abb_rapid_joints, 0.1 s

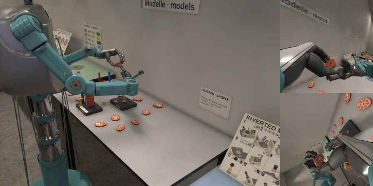R joints 31 7 -9 56 98 -87 59, 469 -39 310, -27 81 51, 34 58 -74, 71, tips 15 4 125, 22 89 126, 4 90 125. L joints 5 12 -25 116 28 -33 37, 456 4 339, 30 -81 -50, -90 -7 -44, 31, tips 15 -19 124, 20 -65 125, 4 -65 126. Torso joints 505. Base. Camera 216 -1343 750, 24 88 -41, 96 -26 0
T_ROB_R: MoveAbsJ [30.5,6.7,-9.0,55.9,98.3,-87.0,58.8], vmax, fine, tool0;
T_ROB_R: g_MoveTo 70.8;
T_ROB_R: Set_thumb [15.0,3.9,124.7];
T_ROB_R: Set_index [21.6,89.3,125.7];
T_ROB_R: Set_middle [3.7,90.2,125.3];
T_ROB_L: MoveAbsJ [5.5,12.4,-25.0,116.2,27.8,-32.6,36.5], vmax, fine, tool0;
T_ROB_L: g_MoveTo 31.1;
T_ROB_L: Set_thumb [15.1,-19.2,124.2];
T_ROB_L: Set_index [20.4,-65.1,125.4];
T_ROB_L: Set_middle [3.9,-65.5,125.7];
Set_torso [504.9];
Set_base [0.0,0.0,0.0];

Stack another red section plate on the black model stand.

T_ROB_R: MoveAbsJ [30.5,6.6,-9.0,56.0,98.2,-87.0,58.8], vmax, fine, tool0;
T_ROB_R: g_MoveTo 71.3;
T_ROB_R: Set_index [21.5,89.5,125.7];
T_ROB_R: Set_middle [3.7,89.6,125.3];
T_ROB_L: g_MoveTo 16.4;
T_ROB_L: Set_thumb [15.4,-28.6,122.9];
T_ROB_L: Set_index [20.8,-59.5,124.4];
T_ROB_L: Set_middle [4.1,-61.7,124.4];
Set_base [-0.1,0.2,0.0];
